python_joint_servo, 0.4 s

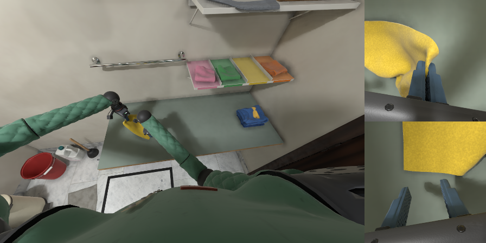R joints 14 -6 -39 97 2 -107 139, 613 150 821, 7 1 -100, 98 -17 7, 46. L joints 57 55 -80 102 70 -74 8, 715 314 882, 0 -7 -100, 64 76 -6, 3. Torso joints 854. Base. Head -9 54. Camera 134 -4 1603, 57 -9 -82, -15 -99 1
right.servo_j([0.236, -0.100, -0.676, 1.690, 0.030, -1.868, 2.433])
right.gripper.move(0.046)
left.servo_j([0.991, 0.954, -1.397, 1.782, 1.223, -1.292, 0.133])
left.gripper.move(0.003)
torso.move(0.854)
base.move(0.000, 0.000, 0.000)
head.move(-0.151, 0.949)

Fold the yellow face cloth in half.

right.servo_j([0.282, -0.097, -0.759, 1.606, 0.079, -1.831, 2.525])
left.servo_j([0.991, 0.955, -1.396, 1.784, 1.223, -1.292, 0.135])
left.gripper.move(0.001)
head.move(-0.152, 0.947)
